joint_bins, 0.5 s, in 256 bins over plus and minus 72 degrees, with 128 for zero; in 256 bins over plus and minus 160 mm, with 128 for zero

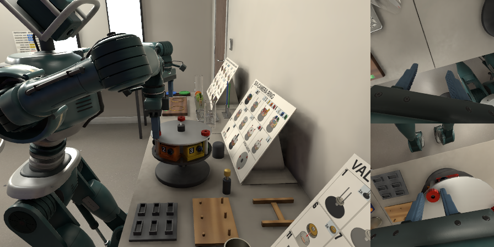R joints 112 24 -101 118 -73 79 -89, 337 -39 183, 0 0 -100, 0 100 0, 36. L joints 134 76 -125 124 -77 92 14, 349 330 197, 0 0 -100, -51 -86 0, 62. Torso joints 411. Base. Camera 424 -774 505, 1 93 -37, 100 -2 -2

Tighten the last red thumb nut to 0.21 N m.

119 129 137 127 123 136 27 83 128 128 128 128 128 128 128 144 128 128 128 128
